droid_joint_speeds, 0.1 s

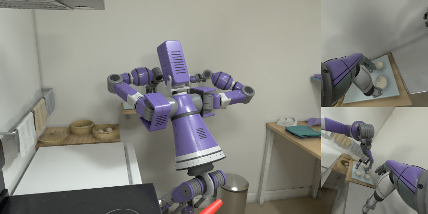R joints -63 76 129 140 126 -46 -8, 353 -199 294, 31 35 -88, 59 66 47, 96, tips 15 -12 123, 21 106 124, 4 106 125, -13 107 122. L joints 141 24 -80 120 -102 97 -91, 439 -17 234, 0 1 -100, -99 10 0, 58, tips 15 -10 124, 23 -83 126, 7 -83 125, -10 -40 66. Torso joints 368. Base. Camera -1124 892 724, 81 -51 -29, -53 -85 2

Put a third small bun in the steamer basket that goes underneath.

[0.01, -0.02, -0.02, -0.01, 0.03, 0.00, -0.05, 0.00, 0.000, 0.000, 0.000, 0.000, 0.000, 0.000, 0.000, 0.000, 0.000, 0.000, 0.000, 0.000, -0.17, -0.01, -0.15, 0.08, -0.20, -0.09, 0.11, 0.39, 0.000, 0.000, 0.000, 0.000, 0.000, 0.000, 0.000, 0.000, 0.000, 0.000, 0.000, 0.000, 0.000, 0.000, 0.000, 0.00]
